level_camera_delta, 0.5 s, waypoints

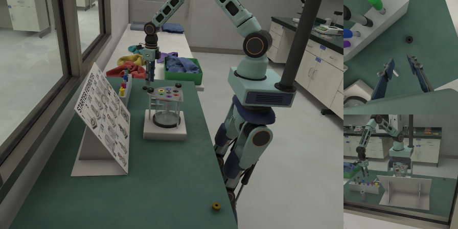R -81 552 1330, 0 100 0, 30 0 95, 46. Base. Camera 642, 4 50 87, 100 -8 0

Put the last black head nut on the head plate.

R500500500500500500500 B496463500
